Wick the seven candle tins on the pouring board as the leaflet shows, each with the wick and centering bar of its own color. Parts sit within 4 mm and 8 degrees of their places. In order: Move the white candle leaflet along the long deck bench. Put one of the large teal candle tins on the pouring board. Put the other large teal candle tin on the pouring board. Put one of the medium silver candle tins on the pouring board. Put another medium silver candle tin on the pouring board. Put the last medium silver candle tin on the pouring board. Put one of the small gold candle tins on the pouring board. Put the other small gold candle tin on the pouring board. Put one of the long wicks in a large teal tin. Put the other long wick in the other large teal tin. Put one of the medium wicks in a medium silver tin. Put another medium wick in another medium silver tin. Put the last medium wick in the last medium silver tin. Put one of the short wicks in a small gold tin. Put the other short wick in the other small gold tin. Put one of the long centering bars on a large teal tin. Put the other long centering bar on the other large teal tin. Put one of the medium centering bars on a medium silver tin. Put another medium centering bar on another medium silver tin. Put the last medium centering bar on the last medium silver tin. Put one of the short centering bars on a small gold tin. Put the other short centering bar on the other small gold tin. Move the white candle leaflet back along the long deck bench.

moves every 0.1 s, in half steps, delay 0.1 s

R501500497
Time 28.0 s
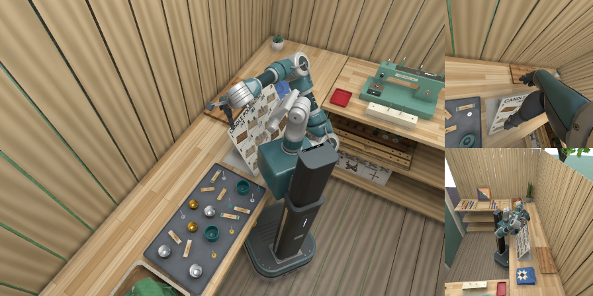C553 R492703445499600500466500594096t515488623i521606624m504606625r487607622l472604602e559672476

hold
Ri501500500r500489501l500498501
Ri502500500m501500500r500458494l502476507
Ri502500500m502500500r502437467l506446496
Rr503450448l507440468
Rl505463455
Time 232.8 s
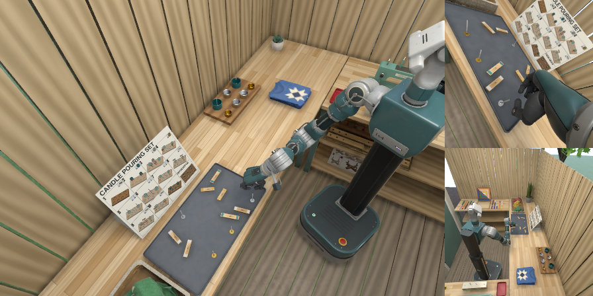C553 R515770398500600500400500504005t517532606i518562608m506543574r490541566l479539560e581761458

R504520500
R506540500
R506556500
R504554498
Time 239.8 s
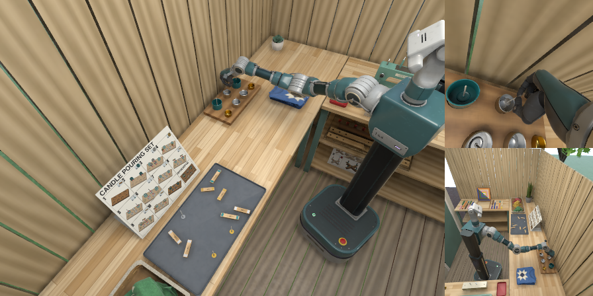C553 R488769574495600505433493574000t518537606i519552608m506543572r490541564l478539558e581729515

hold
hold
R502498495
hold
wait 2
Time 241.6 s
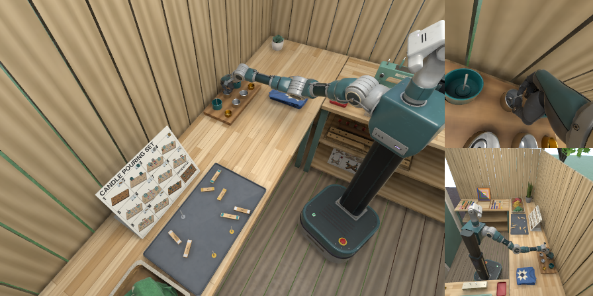C553 R488780575496600506433493574000t517535606i519554608m506543572r490541564l478539558e580731513

Rt500497500m500500502
Rt500499500r500500502l500500502
hold
Rm500500501l501500501
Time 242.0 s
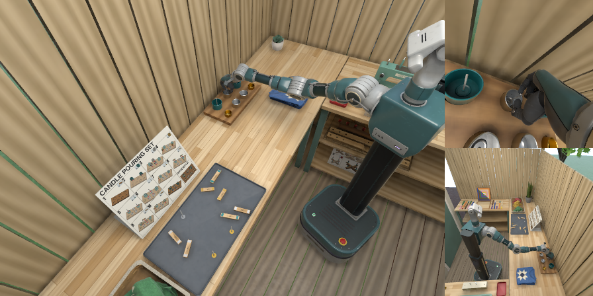C553 R488780575495600506433493574006t517532606i518562608m506543573r490540565l478539559e580731513

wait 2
R503476490
R501456476
R497446445t500501500i500499500e517510504
R493456414
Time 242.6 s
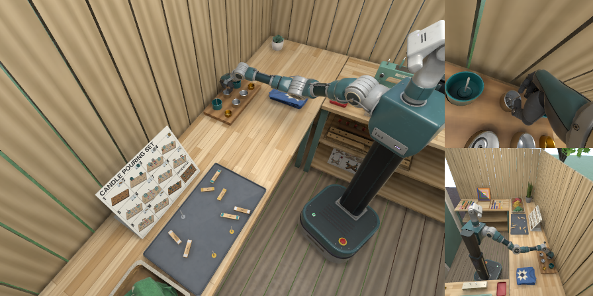C553 R488776573495600506433493574006t517532606i518562608m506543574r490541566l479539560e582731513

R491470392497498499500
R490484385497496499500
R489494382497494499500
R489498382497494499500
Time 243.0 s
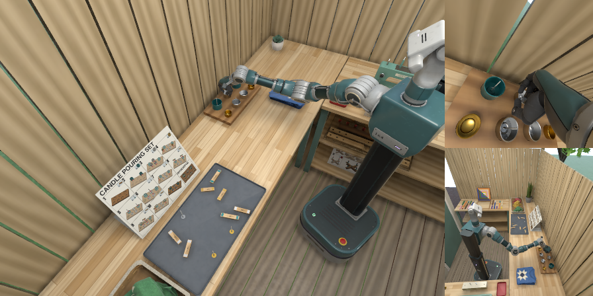C553 R486769554495600506432493573004t517533606i518561608m506543574r490541566l479539560e586737511

R489498382497494499500
R489498383499494498500
R489500383497492499500e486512476
R489498383497492499500
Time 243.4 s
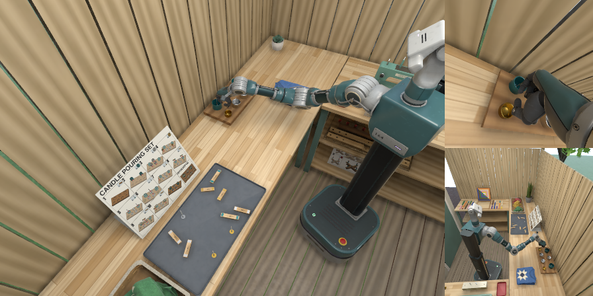C553 R483769530496600505429494570004t517533606i518561608m506543574r490541566l479539560e585743505

R489498383497492499500
R489498383497494499500
R489498383497494499500
R490498385497494499500
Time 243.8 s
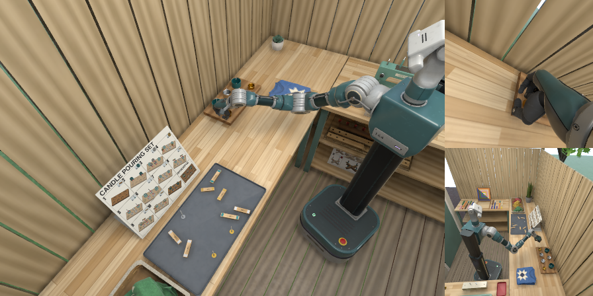C553 R481769507496600504426495567004t517533606i518561608m506543574r490541566l479539560e582746499

R490498385497492499500
R490496385499492498500
R489498383499492498500
R489496383497494499500
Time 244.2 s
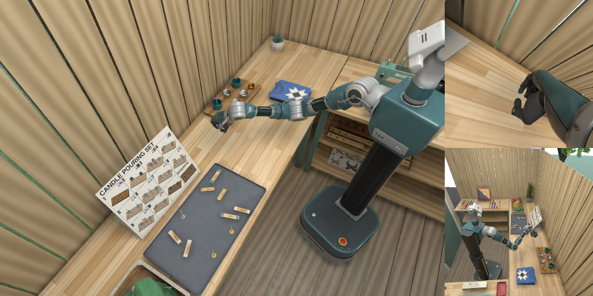C553 R478769484497600503423496563004t517533606i518561608m506543574r490541566l479539560e576748490

R490498385497494499500e468500442
R492498385497494499500e467498440
R490498385499492498500
R491498383497492499500
